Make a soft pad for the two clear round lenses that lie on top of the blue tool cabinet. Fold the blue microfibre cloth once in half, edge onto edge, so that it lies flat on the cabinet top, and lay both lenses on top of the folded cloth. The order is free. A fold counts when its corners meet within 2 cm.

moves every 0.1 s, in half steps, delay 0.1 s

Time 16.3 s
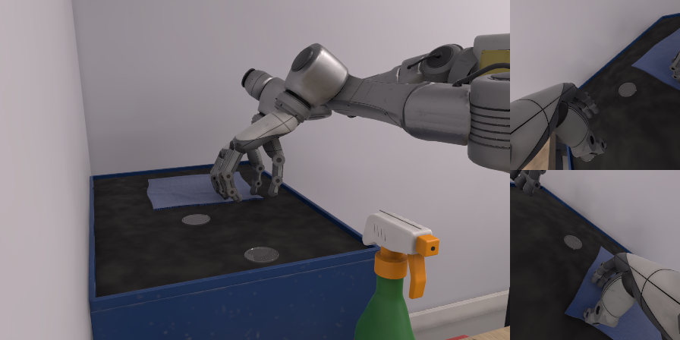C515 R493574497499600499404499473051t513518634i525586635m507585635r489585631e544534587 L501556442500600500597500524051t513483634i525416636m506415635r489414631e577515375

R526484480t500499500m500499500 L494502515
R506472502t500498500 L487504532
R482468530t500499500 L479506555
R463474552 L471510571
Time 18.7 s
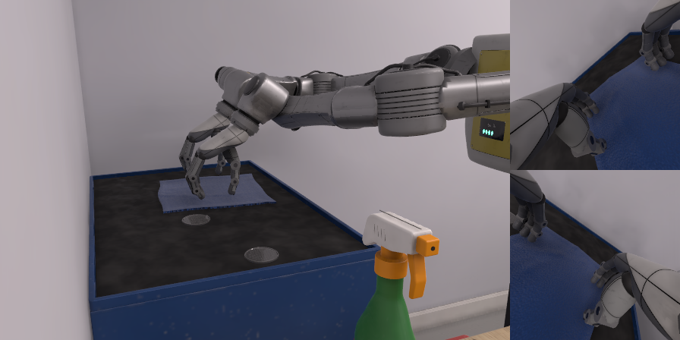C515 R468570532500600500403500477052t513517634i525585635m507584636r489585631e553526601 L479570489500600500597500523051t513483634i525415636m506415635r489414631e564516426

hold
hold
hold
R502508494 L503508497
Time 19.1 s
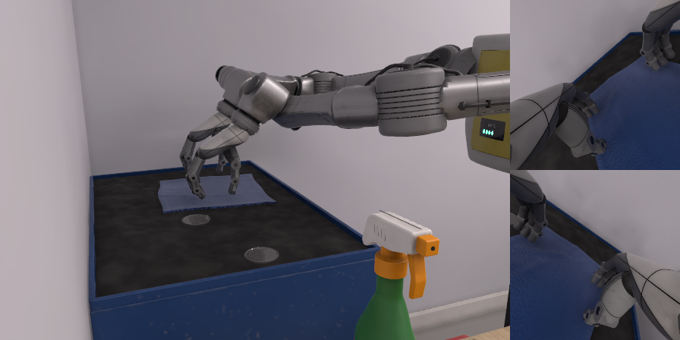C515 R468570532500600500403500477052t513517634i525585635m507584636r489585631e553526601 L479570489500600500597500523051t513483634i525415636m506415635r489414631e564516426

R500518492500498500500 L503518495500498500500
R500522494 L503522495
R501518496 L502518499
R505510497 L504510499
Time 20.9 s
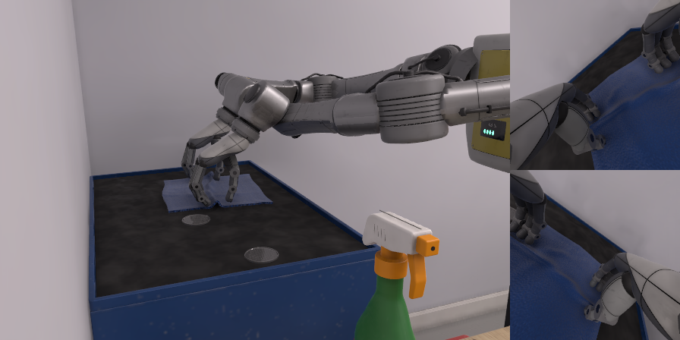C515 R468574531500600500403500476035t514523634i525575635m506574635r489573631e553529600 L479574488500600500597500524034t514476634i525426636m506426635r489426631e564519427

Rt501504500i500496500m500496500r500495500 Lt501496500i500506499m500504500r500505500
Rt501504500i500496500m500496500r500495500 Lt501496500i500505500m500504500r500505500
Rt501504500i500496500m500496500r500495500 Lt501495500m500504500r500505500
Rt501505500i500496500m500496500r500495500 Lt501495500i500504500m500504500r500505500
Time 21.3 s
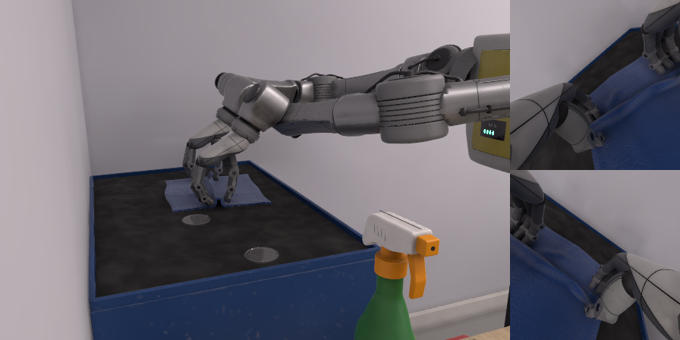C515 R468574531500600500403500476027t515526634i525570635m506569635r489567631e553529600 L479574488500600500597500524024t515472634i525433635m506431635r489432631e564519427

Rt501505500i500496500m500496500r500495500 Lt501495500i500505500m500504501r500505500
Rt501505500i500496500m500496500r500495500 Lt501495500i500505500m500504501r500505500
Rt501505500i500496500m500496500r500494500 Lt501495500i500505500m500504500r500505500
Rt501505500i500496500m500496500r500494500 Lt501495500i500505500m500505500r500505500
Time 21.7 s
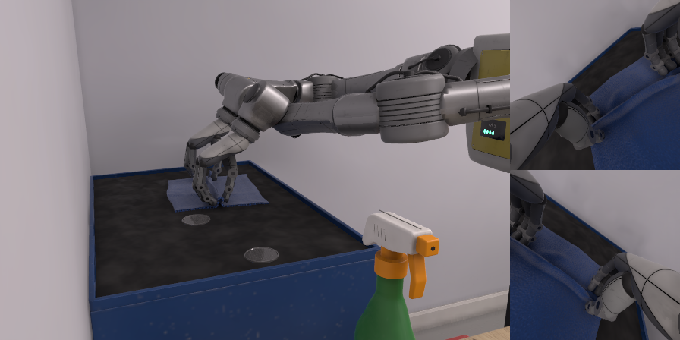C515 R468574531500600500403500476018t515531634i525565635m506564635r489561632e553529600 L479574488500600500597500524014t516467634i525438636m506436635r489439631e564519427

Rt501505500i500496500m500496500r500494500 Lt501495500i500505500m500505500r500505500
Rt501505500i500495500m500496500r500494500 Lt501495500i500506500m500504500r500505500
Rt501506500i500495500m500496500 Lt501494500i500506499m500505500r500505500
Rt501506500i500495500m500495500 Lt501493499i500506498m500505500
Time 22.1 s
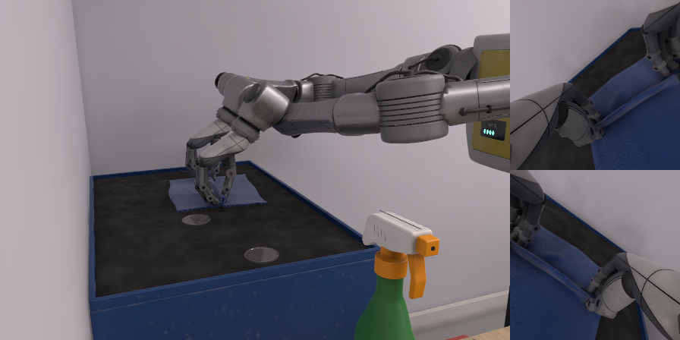C515 R468574531500600500403500476010t516535635i525561636m506560635r489553632e552529600 L479574488500600500597500524005t516463635i525443636m506441635r489445632e564519427

Rt501507500i500494500m500495500 Lt501497499i500503499m500505500
Rt500503499i500493499m500495500 Li499502499m500506499
Ri500493498m500494499 Lt501488497i498505498m500503498
Rt502511497i499495498m500497498 Lt502480494i497509496m499504497
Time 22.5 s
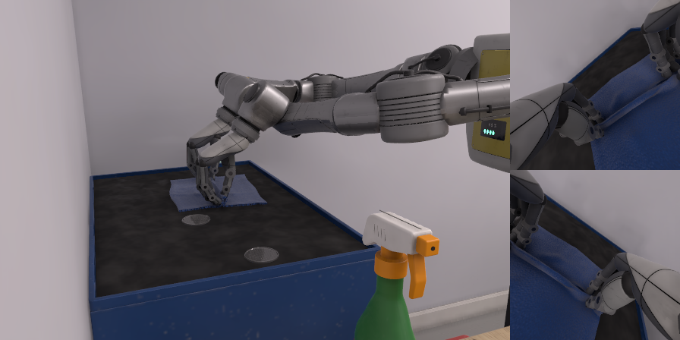C515 R468574531500600500403500476004t516536636i525556636m507557636r489551632e552528600 L479574488500600500597500524002t516463635i526445636m507445636r489448632e564519427

Rt502519495i498493497m500496497 Lt503474491i497512495m499505496
Rt503527492i497489496m499495497 Lt503476491
Rt503527491i497487495m499493497 Lt503476491
Rt503526491 Lt503477491
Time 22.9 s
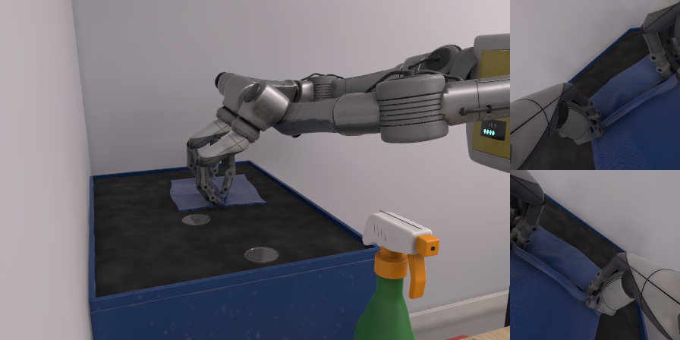C515 R468574531500600500403500476003t516537635i526555636m507557636r489551632e552529600 L479574488500600500597500524000t517461635i525444636m506444635r489448632e564519427

Rt503526491i496487495m500492496 Lt503477491
R502504501t503527491 Lt503477491
Rt503527490 L502504499t503477491
Rt503527490m499491496 Lt503477491
R502504499t503527490 Lt503477491
Rt503527490 Lt503477491
Rt503527490 L502502499t503477491
Rt503527490 Lt503477491
R502502499t503527490 Lt503477491
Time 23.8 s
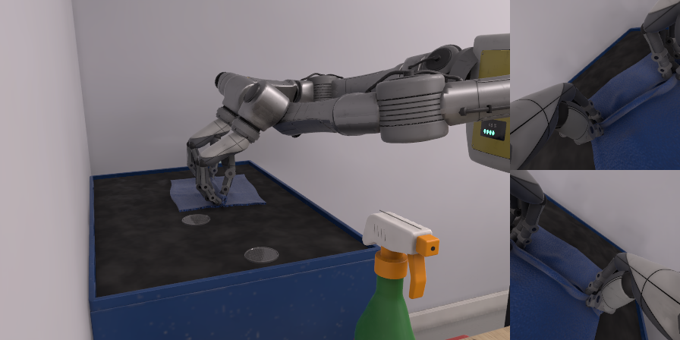C515 R468574531500600500403500476001t516538636i527554636m507556636r489551632e552528600 L479574488500600500597500524000t517460635i526445636m506444635r489448632e564519427

Rt503527490 Lt503477491
Rt503527490 Lt503477491
Rt503527490 Lt503477491
Rt503527490 Lt503477491
Rt503527490 L502500499t503477491
R502498499t503527490 L502498499t503477491
R501486498t503527490 L503486497t503477491
R501470498t503527490 L503470497t503477492
R499456496t503527490 L501458496t503477492e497472505
R498448493500498500500t503527490 L502450494t503477492
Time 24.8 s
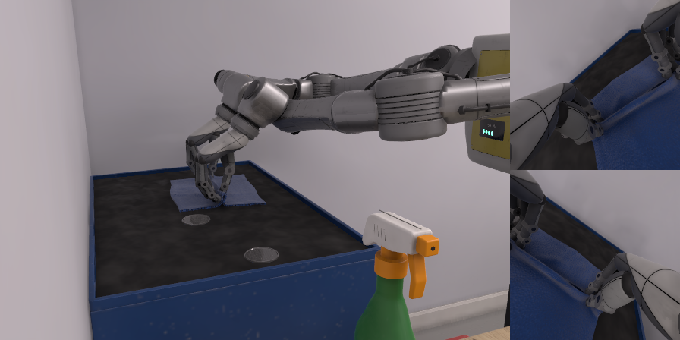C515 R467572531500600500403500476001t516538636i527554636m507556636r489551632e552527600 L478571488500600500597500524000t517460635i526444636m506444635r489448632e564517426

R490438489500494500500t503527490 L499440489500494500500t502478491
R481428485500490500500t503527490 L495428488500490500500t502478491
R478420482500490500500t503527490 L491420485500488500500t502478491
R478418482500490500500t503527490 L491418485500490500500t502478492
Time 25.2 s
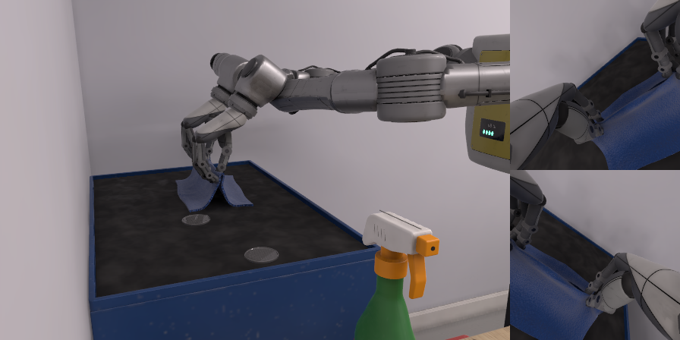C515 R465559529500600500404500472001t516538636i527554636m507556636r489551632e549522598 L477559487500600500596500528000t517460635i526444636m506444635r489448632e563510426

R482426483500490500500t503527490 L495426486500492500500t502478492
R489444487499492502500t503527490 L499444489500494500500t502478492
R496470493t503527490 L500468494t502477492e502480517
R501488498t503527490 Lt502478492e500488515
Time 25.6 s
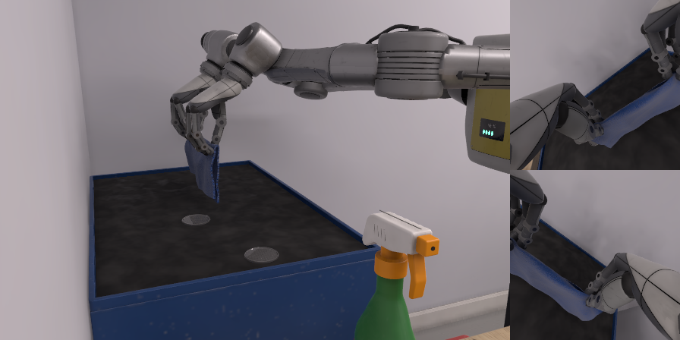C515 R460544526500600500406500466001t516538636i527554636m507556636r489551632e544517592 L475544484500600500594500534000t517460635i526444636m506444635r489448632e563502428

Rt503527490e496510493 Lt502478491
Rt503527490 L505500497t502478491i496513495
Rt503527490 Lt502478491
Rt503527490 Lt502478492
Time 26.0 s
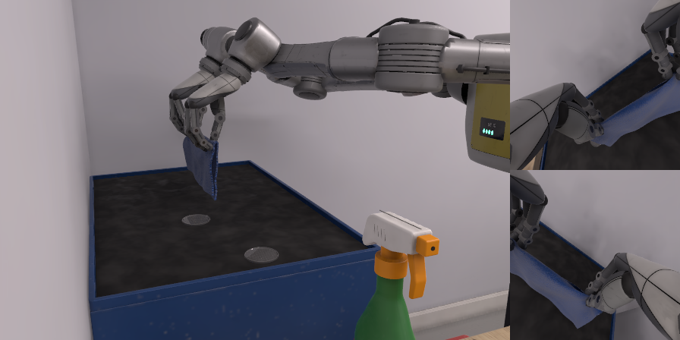C515 R460543526500600499406500465001t516538636i527554636m507556636r489551632e543517592 L475543484500600500594500534000t517460635i526444636m506443635r489448632e563500428

Rt503527490 Lt502478491
Rt503527490 Lt502478491
R512504503t503527490 L514504502499498502500t502478491
R527514507498500506500t503527490 L529514508498498506500t502477491
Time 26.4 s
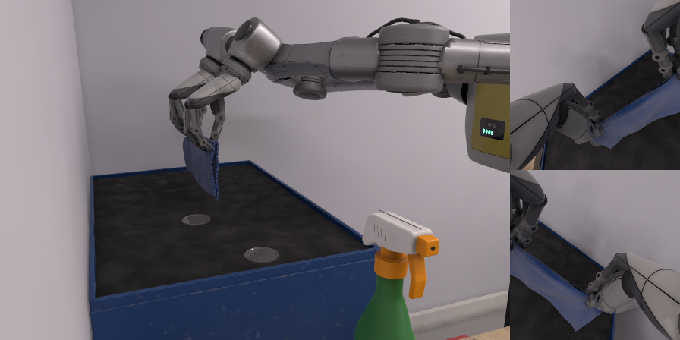C515 R460543525500600500406500465001t516538636i527554636m507556636r489551632e543517592 L475543484500600500594500534000t517460635i525444636m506444635r489448632e563500428

R544522514497500510500t503527490 L544524514496500509500t502477491
R555528519497500512500t503527490 L557530517495500511500t502477491
R559534520495500511500t503527490 L561536518497500512500t502478491
R559542520494500513500t503527491 L557540517494500513500t502478491
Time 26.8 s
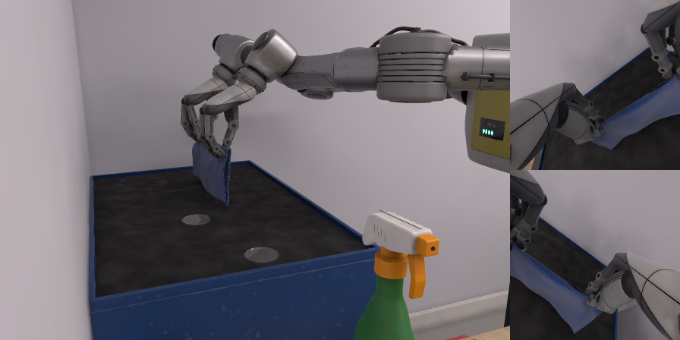C515 R467548528494600498406493466001t516538636i527554636m507556636r489551632e551518601 L483548487494600498594507535000t517460635i525444636m506444635r489448632e563504423

R555546519494500515500t503527491 L553544518494500515500t502478491e501526496
R553548518494500515500t503527490 L553548518494500515500t502478491e499524502
R551548518493500517500t503527490i495486494m499490495 L552548516494500515500t502478492
R549548517493498517500t503527490 L550548515494500515500t502478492
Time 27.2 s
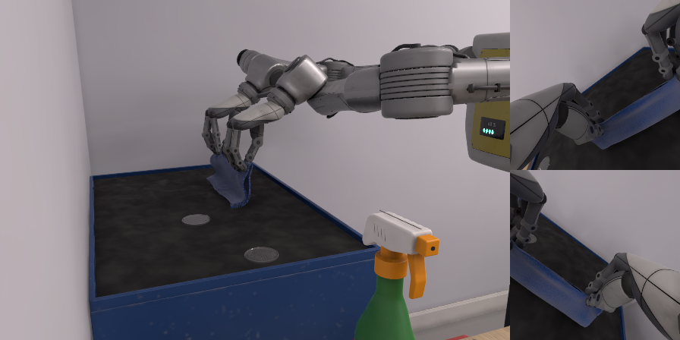C515 R478558532483598494408482466000t516539636i527554636m507557637r489551632e564518612 L494557491482598494592519534000t517460634i525444636m506444635r489448632e563510420

R544540514494498515500t503527490 L544542514494500515500t502478492
R537530510494500513500t503527490i493488495 L535532509494500513500t502478492
R529524508496500509500t503527490 L529524508495500511500t502478492
R527522507498500508500t503526490 L527522507496500507500t502478492
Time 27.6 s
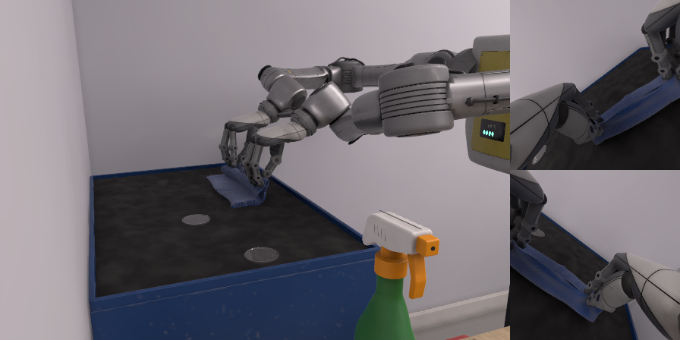C515 R487566535471595489411469467000t517540636i528553636m507557637r489551632e575517619 L502566494471595490589531533000t517459635i525444636m506444635r489448632e564516421

R527520507498500508500t503526490i496486494 L527520507498500506500t502478492i497514494
R528518510498500508500t503526490 L527518507498500506500t502478492
R523512508t503526490 L523514506497500505500t502478492
R512506503499500502500t503525490 Lt502478492
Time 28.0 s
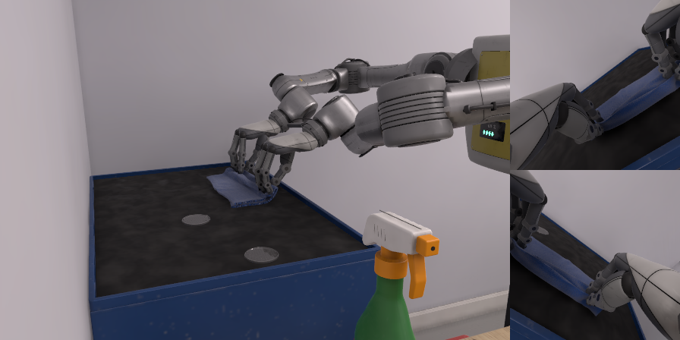C515 R492571537466593487413463468000t517541636i526555636m507557637r489551632e581518622 L507571496466593488588536532000t517459635i525443636m506443635r489448632e564520423

Rt503525490 Lt502479492
Rt503525490 Lt502479492
R502498499t503525490 Lt502479492
Rt503525490 Lt502479492
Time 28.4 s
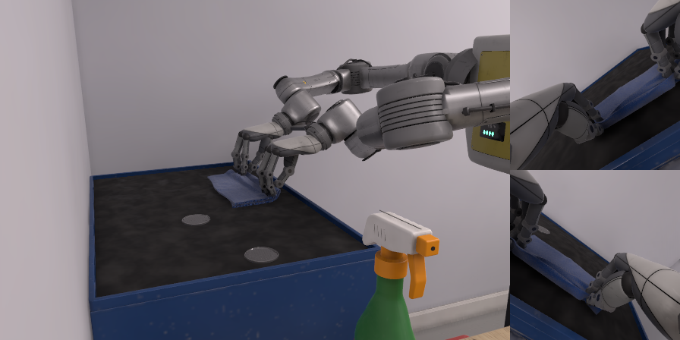C515 R493572538465593487413463468000t517541635i526555636m507557637r489551632e582518623 L508572496465593487587537532000t517459635i525443636m506443636r489448632e564521424

Rt503525491i496486494r500501500 Lt502479492m500507497
Rt501513495i498497498m499500498r499510501 Lt500491496i499503498m500497499r499491502
Rt498489499i501521502m499514499r499525502 Lt497513500i501480502m500485500r499477502
Rt495472499i500527500m499531498r500534501 Lt495528499i500471500m500473500r500468500
Rt495468499i499528499m500529499r501525499 Lt495531500i499474499m500477500
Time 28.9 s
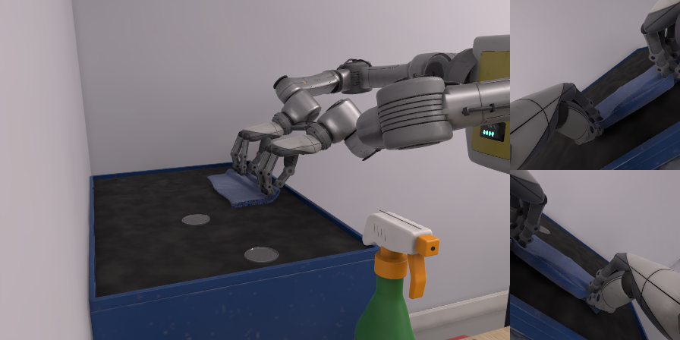C515 R493572538465593487413463468003t517541634i526560637m507561636r488562633e582518623 L508572496465593487587537532005t517460634i525439637m506438635r488438633e564521424

Rt497479499i498519498m500519499r501512498 Lt497519500i499483498m500482500r501488498
Rt498488499i499510499r500507498 Lt498512500m500491500r500491499
Rt498490500 Lt498510500
Rt498490500 Lt498510500
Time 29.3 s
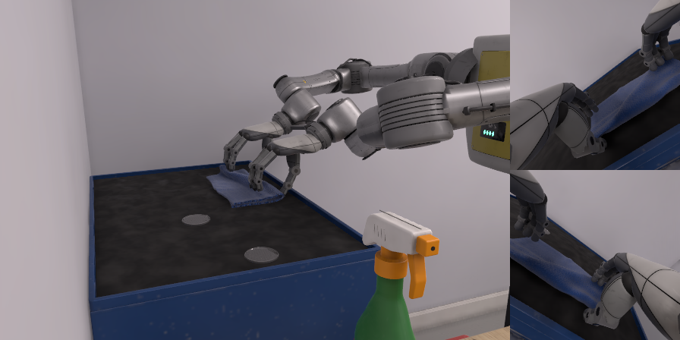C515 R493572537465593487413463468057t513517633i525590636m507590635r489587632e582518623 L508571496465593487587537532056t513483634i524410636m507412636r489414632e564521424

Rt498490500 Lt498511500
Rt498490500 Lt498511500
Rt498489500 Lt498512499
Lt498512499
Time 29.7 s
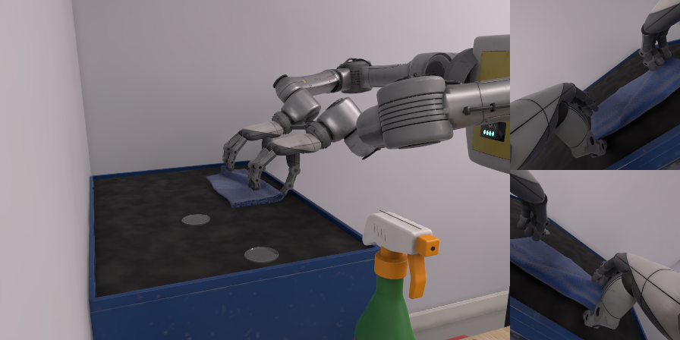C515 R493571537465593487413463468060t513515633i525590635m507591635r489591631e582518623 L508571496465593487587537532059t513485634i524410636m507410636r489409632e564520424

Rt498489500 Lt498512499
Rt498489500 Lt498512500
Rt498488500
R506500502 L506500500e499492502
R512484503t498488500e509490506 L512484501
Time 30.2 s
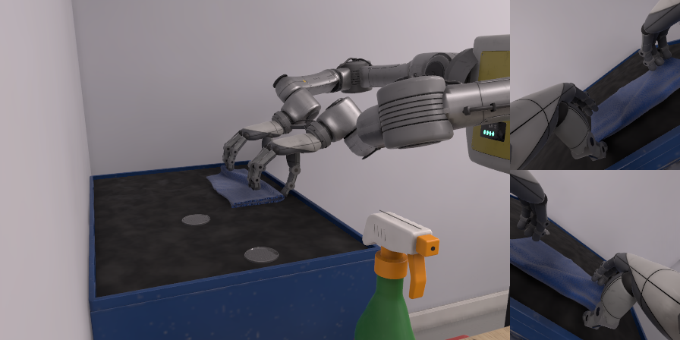C515 R493571537465593487413463468061t512513634i525590635m507591635r489591631e582517623 L508571496465593487587537532062t512488634i524410636m507410636r489409632e564520424

R516466500 L520464501
R511456480501500498500t500501500 L524448486502500499500t500499500
R502456455504500493500t501508500 L529444462503500495500t501492501e497456458
R483470425505500489500t501509500 L529450429505500489500e501420434
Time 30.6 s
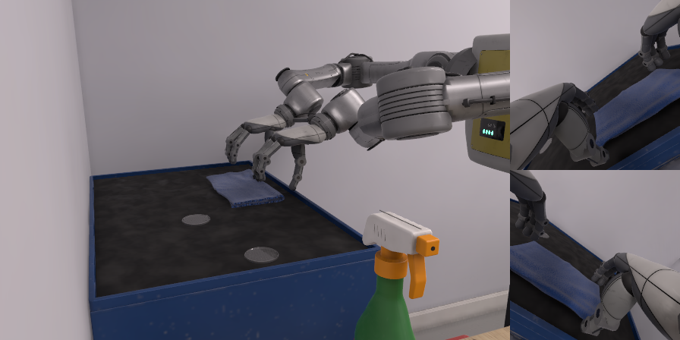C515 R495566537466593487413463468072t511502634i525590635m507591635r489591631e582513623 L511565496466593488587537532071t511497633i524410636m507410636r489409632e564516422

R469486405504500485500 L529456406504498485500t501494500e508414409
R464492393504500485500 L528456396505498483500e518434399
R467496392506500485500 L530462394505500483500e527462389
R468490394506500485500 L532456395507500483500e536472389
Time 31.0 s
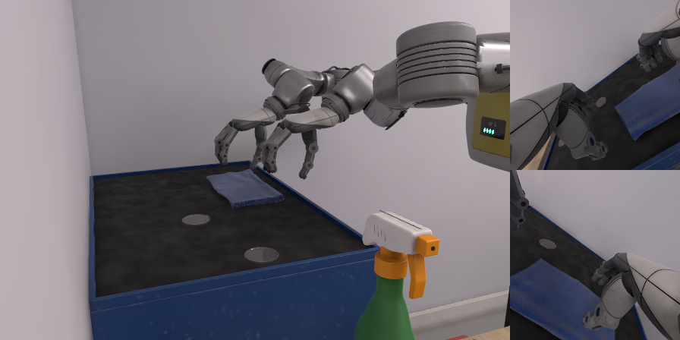C515 R489563519476597490409474467064t512511634i525590635m507591635r489591631e563527610 L517556478474596491590527533063t512489634i524410636m507410636r489409632e565501403

R468488394506500485500 L534456395507500483500e542474395
R468492394506498485500 L533460397505500483500e548478397
R466492396506500485500 L532460397505500481500e557472401
R466498400506500485500 L530460396505498481500
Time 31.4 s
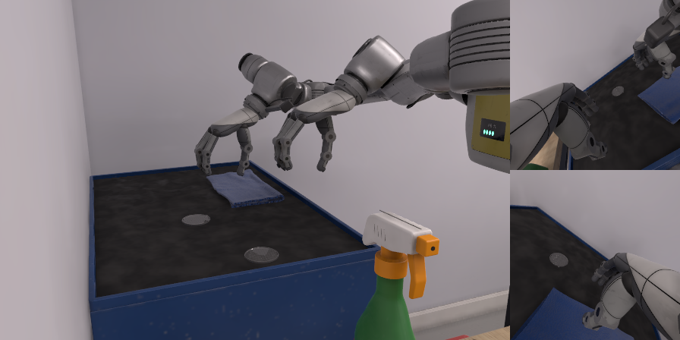C515 R482561496488599495407487466063t512511634i525590635m507591635r489591631e543533587 L524547456486599495593515534062t512488634i524410636m507410636r489409632e574496380

R467504404504500485500 L529460400505498483500
R469512407503500490500 L526466418504500486500
R472524410 L520474441503500490500
R478528428 L511486468
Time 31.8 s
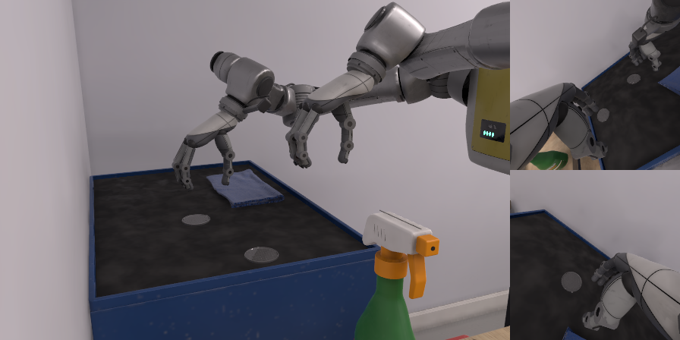C515 R475563475500600499406500465063t512511634i525590635m507591635r489591631e531534563 L530539436498600499594502534062t512488634i524410636m507410636r489409632e588491361

R486524453 L504494491501500498500
R494514478
R497506495
hold
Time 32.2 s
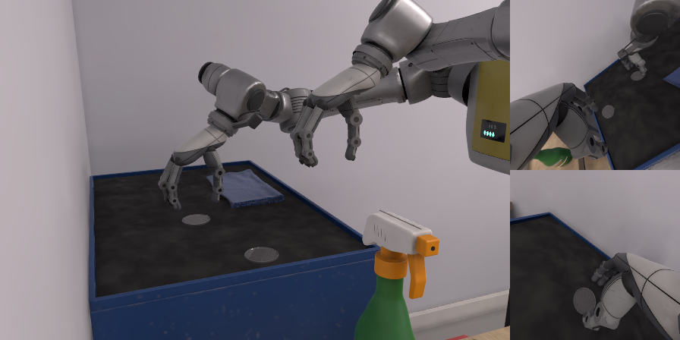C515 R471568463500600499406500465063t512511634i525590635m507591635r489591631e529535552 L531538432500600500594500534062t512488634i524409636m507410636r489409632e591490358

R502498501
hold
hold
hold
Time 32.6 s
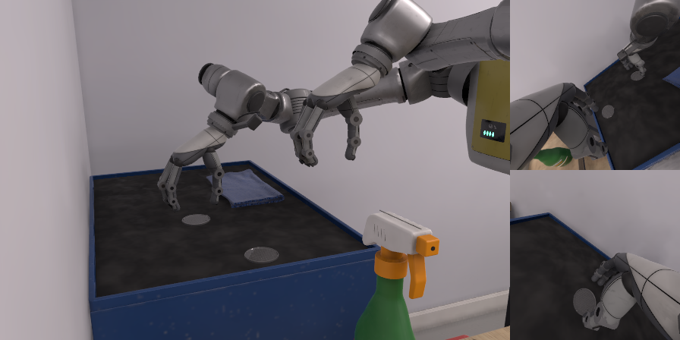C515 R471568463499600499406499465063t512511634i525590635m507591635r489591631e529535552 L531538432500600500594500534062t512488634i524409636m507410636r489409632e591490358

hold
R503498503
L501500502
R501498502
hold
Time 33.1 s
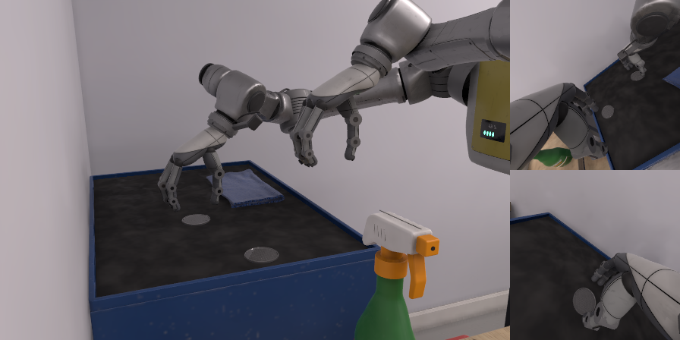C515 R471568463499600498406499465063t512511634i525590635m507591635r489591631e529535552 L531538432500600500594500534062t512488634i524410636m507410636r489409632e591490358

hold
hold
R502514499e504514493
R502530499t500502500i500498500m500498500r500498500e506524491
R502534499t501505500i500495500m500495500r500495500
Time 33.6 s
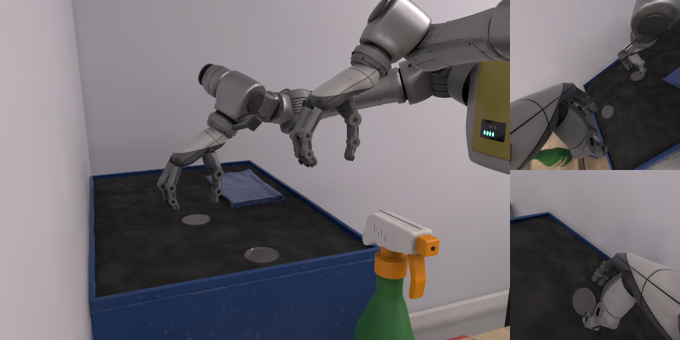C515 R470569463499600498406499465063t512511634i525590635m507591635r489591631e529536552 L531538432500600500594500534062t512488634i524409636m507410636r489409632e591490359

R502528499
R502516499t501505500i500495500m500495500r500495500
Rt501504500i500495500m500495500r500495500
Ri500495500m500495500r500495500
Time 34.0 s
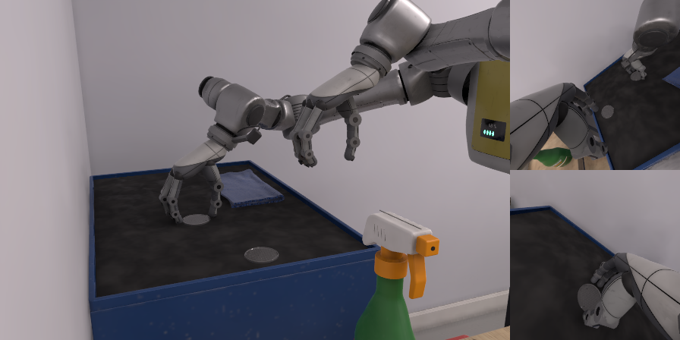C515 R470575463500600499406499465054t513515634i525585635m506586635r489585631e530539552 L531538433500600500594500534062t512488634i524409636m507410636r489409632e591490359

Rt501504500i500495500m500495500r500495500
Ri500495500m500495500r500495500
Rt501505500i500495500m500495500r500495500
Rt500501500i500494500m500495500r500495500
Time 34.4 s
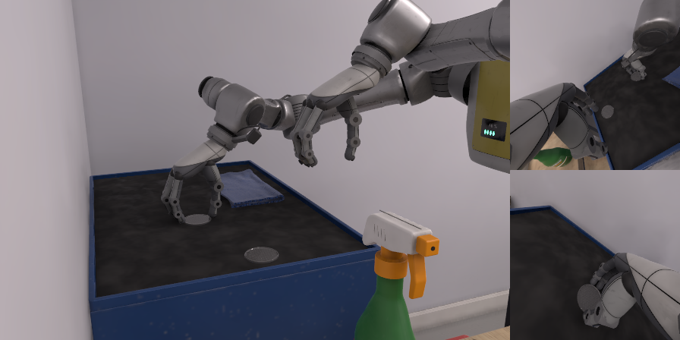C515 R470575463500600499406499465048t513515634i525580636m506579635r489579631e530539552 L531538433500600500594500534062t512488634i524409636m507410636r489409632e591490359

Rt500502500i500499500m500501500r500496500
Rt501507499i500498499m500500499
Rt501509500i500497499
Rt501510499i500496499m500498500r500499500
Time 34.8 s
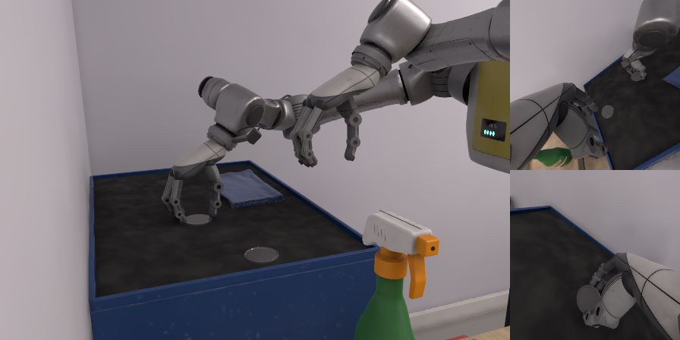C515 R470575463500600499406499465047t513515634i525577636m506578635r489574631e530539552 L531538432500600500594500534062t512488634i524409636m507410636r489409632e591490359

Rt501509499
Rt501508499
Rt500506500
Rt500504500
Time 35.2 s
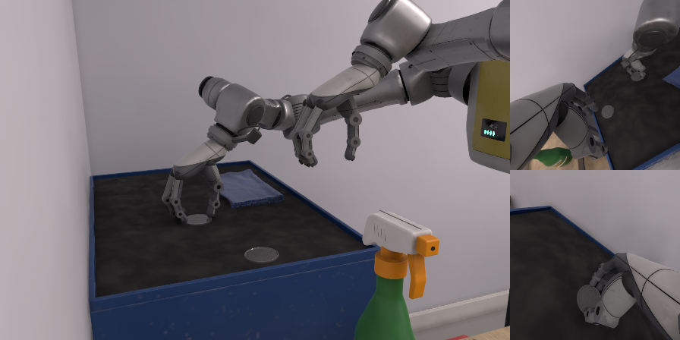C515 R470575463500600499406499465040t514520633i525575635m506577635r489573631e530539552 L531538432500600500594500534062t512488634i524409636m507410636r489409632e591490359

Rt500505500
Rt500505500i499498500
Rt500505500
Rt500505500
Rt500505500
Rt500505499
Rt500505499
R502498501
R504488501
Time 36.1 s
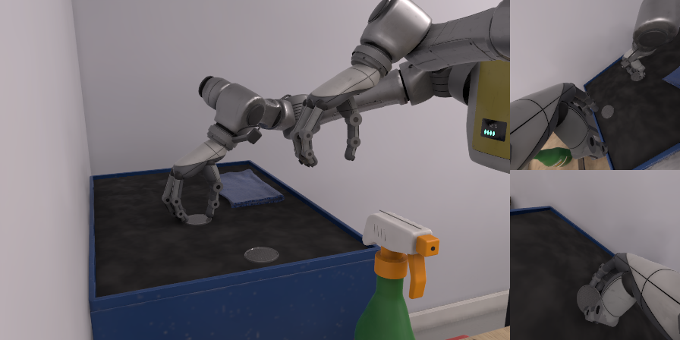C515 R471575463500600499406499465038t514521634i524574635m506577635r489573631e530539552 L531538432500600500594500534062t512488634i524409636m507410636r489409632e591490359

R502476501
R504464499499500502500t500504499
R504458499t500504499
R504460499t500504499
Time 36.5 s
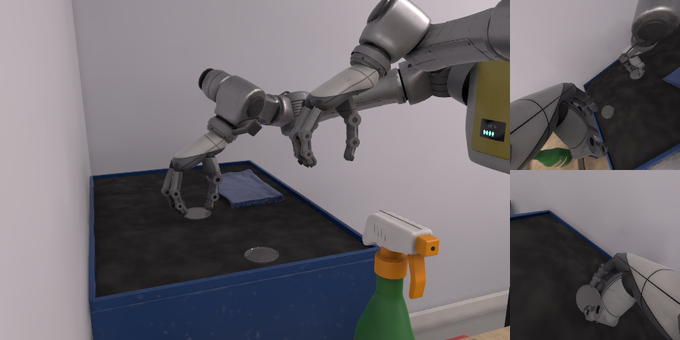C515 R471570463499600498406498465038t514522633i524574635m506577635r489573631e529537552 L531538432500600500594500534062t512488634i524409636m507410636r489409632e591490359

R502476501t500504500
R502492501t500504500
Rt500504500
Rt500504499
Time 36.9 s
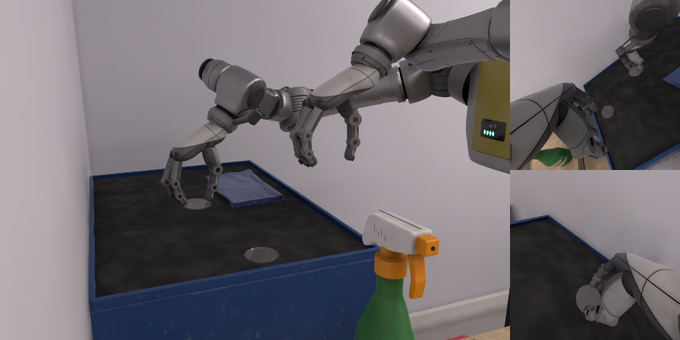C515 R471566463499600498406498465038t514522634i524574635m506577635r489573631e528534552 L531538432500600500594500534062t512488634i524409636m507410636r489409632e591490359

R503496503t500504499
R509492521t500504499
R513490545t500504499e509504536
R519488575t500504499e519504563
R524486597t500504500e526500581
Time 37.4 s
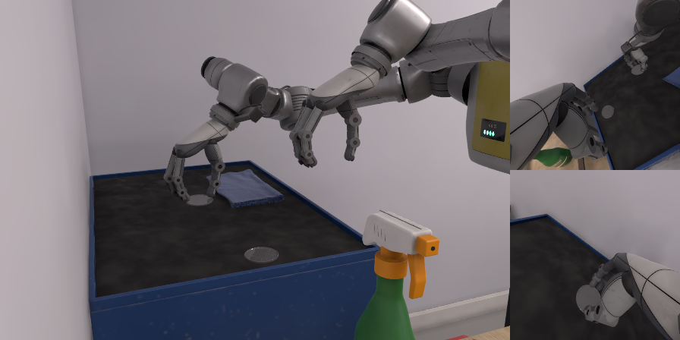C515 R472565468499600498406498465038t514522633i524574635m506577635r489573631e530534556 L531538432500600500594500534062t512488634i524409636m507410636r489409632e591490359

R525488608t500504500e534496592
R527494609t500504500e539494593
R527498609t500504499e546492593
R527502609t500504499
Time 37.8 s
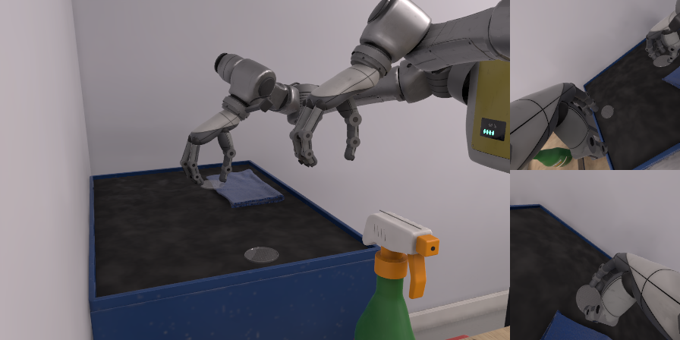C515 R476563490498600498406498465038t514522634i524574635m506577635r489573631e537534577 L531538433500600500594500534062t512488634i524409636m507410636r489409632e591490358

R527504609t500504499
R526504604t500504499
R523504593t500504499
R519508577t500504499
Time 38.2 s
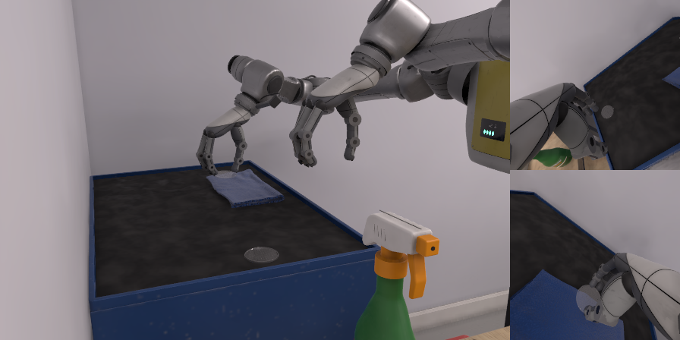C515 R482564513498600498406498465038t514522633i524574635m506577635r489573631e550530597 L531538433500600500594500534062t512488634i524409636m507410636r489409632e591490358

R514520556t500504500
R509530536t500504500e524510519
R506530516t500504500
R505524505t500504499i500498499
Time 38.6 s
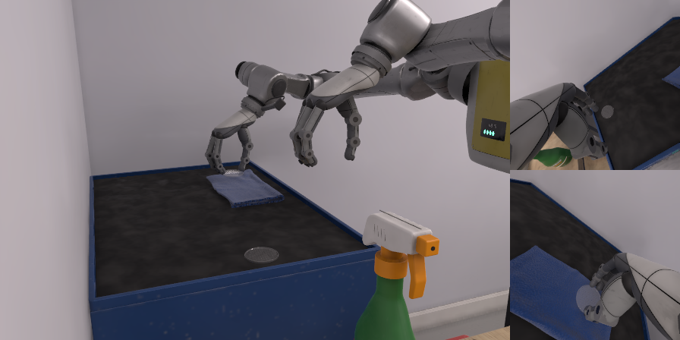C515 R485568526499600498406498465038t514522634i524574635m506577635r489573631e559527607 L531538433500600500594500534062t512488634i524409636m507410636r489409632e591490358

Rt499502500i500502500m500501500r500503501
Rt499497500i500507500m500505500r500509501
Rt499494501i500511501m500508500r500513500
R502498499t499493500m500507500
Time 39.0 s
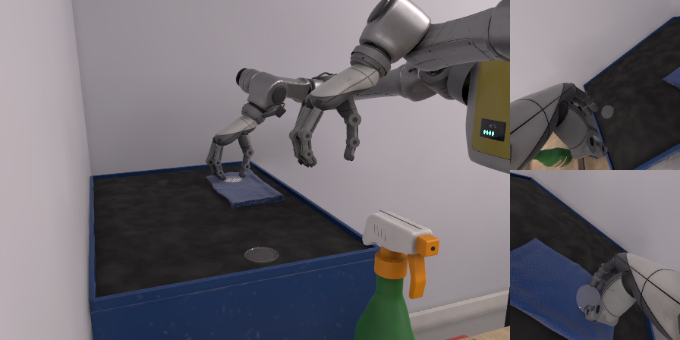C515 R485572527499600498406498465038t514523634i524575635m506578635r489574632e560529607 L531538433500600500594500534062t512488634i524409636m507410636r489409632e591490358

hold
Rr500502500
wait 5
R503496497
hold
